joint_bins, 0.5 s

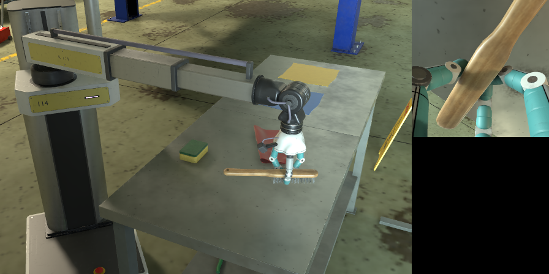R joints -43 215 221 0 -90 -113, 687 600 69, -1 0 -100, -91 40 1, 16, tips 0 -24 146, 6 11 141, -6 11 141. Torso joints 686. Camera 1637 34 792, -83 28 -48, 32 95 0

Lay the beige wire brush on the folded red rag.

125 126 126 128 128 149 2 128 128 128 128 128 128 127 128 129 128
